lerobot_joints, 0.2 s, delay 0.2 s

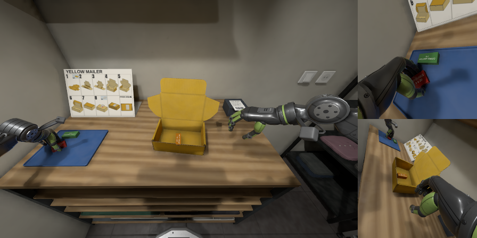R joints 78 80 -66 120 108 -51 -17, 423 -227 171, 14 21 -97, 58 78 25, 40, tips 15 19 124, 21 73 126, 4 74 126, -12 75 122, -28 76 109. L joints 41 79 -44 84 53 -62 53, 478 601 19, 0 1 -100, -73 -69 -1, 47, tips 15 -14 124, 21 -76 125, 4 -77 125, -13 -78 122, -27 -80 109. Torso joints 343. Base. Head 0 40. Camera 106 0 502, 77 0 -64, 0 -100 0
{"right_j1.pos": 77.9, "right_j2.pos": 79.8, "right_j3.pos": -65.9, "right_j4.pos": 120.1, "right_j5.pos": 108.0, "right_j6.pos": -51.5, "right_j7.pos": -16.5, "right_grip.pos": 41, "right_thumb_x.pos": 14.8, "right_thumb_y.pos": 19.1, "right_thumb_z.pos": 124.4, "right_index_x.pos": 20.6, "right_index_y.pos": 73.4, "right_index_z.pos": 125.7, "right_middle_x.pos": 4.0, "right_middle_y.pos": 74.4, "right_middle_z.pos": 125.8, "right_ring_x.pos": -12.3, "right_ring_y.pos": 74.6, "right_ring_z.pos": 121.6, "right_little_x.pos": -27.5, "right_little_y.pos": 76.3, "right_little_z.pos": 108.8, "left_j1.pos": 41.0, "left_j2.pos": 79.2, "left_j3.pos": -44.3, "left_j4.pos": 84.2, "left_j5.pos": 52.8, "left_j6.pos": -61.7, "left_j7.pos": 53.5, "left_grip.pos": 49, "left_thumb_x.pos": 15.0, "left_thumb_y.pos": -14.3, "left_thumb_z.pos": 124.1, "left_index_x.pos": 21.1, "left_index_y.pos": -76.3, "left_index_z.pos": 125.3, "left_middle_x.pos": 4.1, "left_middle_y.pos": -77.1, "left_middle_z.pos": 125.1, "left_ring_x.pos": -12.8, "left_ring_y.pos": -77.6, "left_ring_z.pos": 121.9, "left_little_x.pos": -27.5, "left_little_y.pos": -79.8, "left_little_z.pos": 109.3, "t1.pos": 343.3, "forward.pos": 0.0, "left.pos": 0.0, "turn_left.pos": 0.0, "pan.pos": -0.1, "tilt.pos": 39.9}

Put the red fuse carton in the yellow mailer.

{"right_j1.pos": 77.9, "right_j2.pos": 79.8, "right_j3.pos": -65.9, "right_j4.pos": 120.1, "right_j5.pos": 108.0, "right_j6.pos": -51.5, "right_j7.pos": -16.5, "right_grip.pos": 41, "right_thumb_x.pos": 14.7, "right_thumb_y.pos": 18.8, "right_thumb_z.pos": 124.0, "right_index_x.pos": 20.5, "right_index_y.pos": 73.6, "right_index_z.pos": 125.7, "right_middle_x.pos": 4.0, "right_middle_y.pos": 74.4, "right_middle_z.pos": 125.7, "right_ring_x.pos": -12.3, "right_ring_y.pos": 74.7, "right_ring_z.pos": 121.7, "right_little_x.pos": -27.4, "right_little_y.pos": 76.3, "right_little_z.pos": 108.8, "left_j1.pos": 41.0, "left_j2.pos": 79.2, "left_j3.pos": -44.3, "left_j4.pos": 84.2, "left_j5.pos": 52.7, "left_j6.pos": -61.6, "left_j7.pos": 53.6, "left_grip.pos": 36, "left_thumb_x.pos": 15.0, "left_thumb_y.pos": -19.8, "left_thumb_z.pos": 124.1, "left_index_x.pos": 21.0, "left_index_y.pos": -68.3, "left_index_z.pos": 125.2, "left_middle_x.pos": 4.1, "left_middle_y.pos": -69.1, "left_middle_z.pos": 125.1, "left_ring_x.pos": -12.8, "left_ring_y.pos": -67.7, "left_ring_z.pos": 122.0, "left_little_x.pos": -27.5, "left_little_y.pos": -73.4, "left_little_z.pos": 109.3, "t1.pos": 343.2, "forward.pos": -0.1, "left.pos": 0.0, "turn_left.pos": 0.0, "pan.pos": 0.0, "tilt.pos": 40.0}
